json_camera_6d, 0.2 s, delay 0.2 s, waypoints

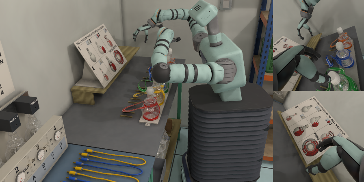R 25 -335 1770, -19 89 41, -97 -10 -22, 57, tips 13 4 105, 20 74 106, 5 74 105. L 143 -209 1571, 14 75 64, 44 53 -72, 57, tips 13 -4 105, 20 -74 105, 5 -74 105. Base. Camera 1596, -5 -88 -47
{"right": {"position": [0.025, -0.335, 1.770], "rotation": [0.159, 0.438, -0.885, -0.969, -0.101, -0.224], "gripper": 0.057, "thumb": [0.013, 0.004, 0.105], "index": [0.020, 0.074, 0.106], "middle": [0.005, 0.074, 0.105]}, "left": {"position": [0.143, -0.209, 1.571], "rotation": [0.888, -0.383, 0.254, 0.437, 0.533, -0.725], "gripper": 0.057, "thumb": [0.013, -0.004, 0.105], "index": [0.020, -0.074, 0.105], "middle": [0.005, -0.074, 0.105]}, "base": [0.000, 0.000, 0.000]}

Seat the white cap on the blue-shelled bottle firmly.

{"right": {"position": [0.016, -0.404, 1.902], "rotation": [0.110, 0.447, -0.888, -0.963, -0.174, -0.207], "gripper": 0.056, "thumb": [0.013, 0.004, 0.105], "index": [0.020, 0.074, 0.106], "middle": [0.005, 0.073, 0.105]}, "left": {"position": [0.178, -0.267, 1.663], "rotation": [0.959, -0.195, 0.206, 0.278, 0.510, -0.814], "gripper": 0.058, "thumb": [0.013, -0.004, 0.105], "index": [0.020, -0.073, 0.105], "middle": [0.005, -0.075, 0.105]}, "base": [0.000, 0.001, 0.000]}
